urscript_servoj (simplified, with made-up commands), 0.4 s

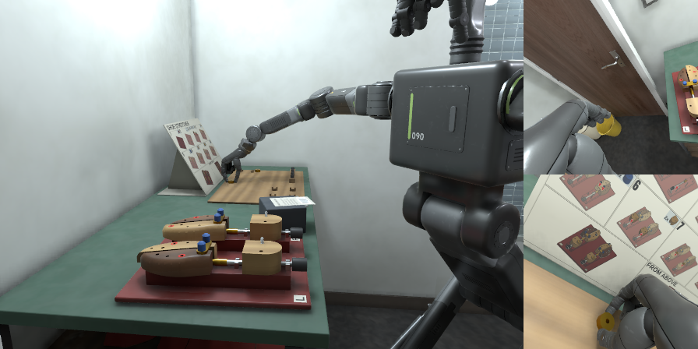R joints 91 95 -119 60 110 -27 -5, 310 -785 23, 0 0 -100, 81 -58 0, 11, tips 15 28 125, 15 64 126, 6 43 74, -10 40 66, -22 39 60. L joints 135 55 -80 116 98 -105 67, 356 223 446, 0 0 -100, -100 -10 0, 96, tips 15 12 123, 21 -106 124, 4 -106 125, -13 -107 122, -28 -104 102. Torso joints 296. Base. Camera 736 569 361, -38 -90 -22, -92 39 0
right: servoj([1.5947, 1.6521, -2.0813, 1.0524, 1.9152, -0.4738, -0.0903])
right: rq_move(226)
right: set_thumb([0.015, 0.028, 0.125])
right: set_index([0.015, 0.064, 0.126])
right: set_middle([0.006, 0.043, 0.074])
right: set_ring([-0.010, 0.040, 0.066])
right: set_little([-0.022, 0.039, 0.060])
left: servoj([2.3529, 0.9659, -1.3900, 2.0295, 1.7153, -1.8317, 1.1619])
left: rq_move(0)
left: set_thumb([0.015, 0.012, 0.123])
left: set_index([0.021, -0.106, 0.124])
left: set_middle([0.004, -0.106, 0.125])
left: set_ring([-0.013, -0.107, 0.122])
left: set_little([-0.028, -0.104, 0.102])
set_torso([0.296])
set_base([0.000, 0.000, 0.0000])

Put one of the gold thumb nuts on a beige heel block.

right: servoj([1.6165, 1.7036, -1.9570, 1.1057, 1.7583, -0.5870, -0.0147])
right: rq_move(255)
right: set_thumb([0.016, 0.041, 0.122])
right: set_index([0.017, 0.053, 0.123])
right: set_middle([0.006, 0.043, 0.069])
right: set_ring([-0.010, 0.040, 0.061])
right: set_little([-0.020, 0.040, 0.055])
left: servoj([2.3530, 0.9683, -1.3896, 2.0301, 1.7154, -1.8317, 1.1605])
set_base([0.000, 0.000, -0.0001])
